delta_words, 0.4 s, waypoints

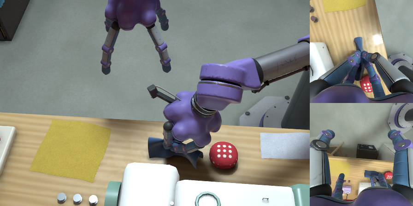R -73 705 713, 0 100 0, 72 0 -70, 195, tips 0 -110 179, 109 0 179, 0 109 179, -109 0 179. L 20 812 479, -34 94 8, -36 -21 91, 2, tips 0 11 182, 13 -2 185, 2 -10 182, -13 2 181. Camera 1639, -3 80 59, 100 3 0

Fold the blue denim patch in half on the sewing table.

L left 7 up 17 tipnear 9 cw 27 tipleft 12 close 2t500487493i479502490m498516492r516498492
